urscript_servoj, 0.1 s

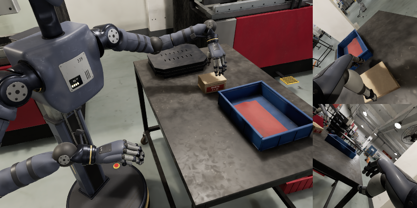R joints 5 55 -30 136 -151 30 -161, 437 -109 995, 44 38 -82, 58 57 58, 36, tips 15 21 125, 21 72 125, 4 72 125, -12 73 121, -27 75 109. L joints 14 60 21 66 82 -95 -69, 437 608 978, 0 0 -100, -73 68 0, 96, tips 15 11 124, 21 -104 125, 4 -104 126, -13 -105 122, -28 -103 103. Torso joints 748. Camera 810 -461 1616, -46 64 -61, 84 54 -8
servoj([0.0902, 0.9621, -0.5288, 2.3675, -2.6305, 0.5183, -2.8043]) # right
rq_move(159) # right
set_thumb([0.015, 0.021, 0.125]) # right
set_index([0.021, 0.072, 0.125]) # right
set_middle([0.004, 0.072, 0.125]) # right
set_ring([-0.012, 0.073, 0.121]) # right
set_little([-0.027, 0.075, 0.109]) # right
servoj([0.2418, 1.0464, 0.3729, 1.1526, 1.4339, -1.6586, -1.2033]) # left
rq_move(0) # left
set_thumb([0.015, 0.011, 0.124]) # left
set_index([0.021, -0.104, 0.125]) # left
set_middle([0.004, -0.104, 0.126]) # left
set_ring([-0.013, -0.105, 0.122]) # left
set_little([-0.028, -0.103, 0.103]) # left
set_torso([0.748])

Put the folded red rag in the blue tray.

servoj([0.0901, 0.9631, -0.5285, 2.3669, -2.6294, 0.5173, -2.8043]) # right
set_thumb([0.015, 0.021, 0.124]) # right
set_middle([0.004, 0.073, 0.125]) # right
servoj([0.2514, 1.0553, 0.3627, 1.1293, 1.4393, -1.6746, -1.2344]) # left
set_thumb([0.016, 0.011, 0.124]) # left
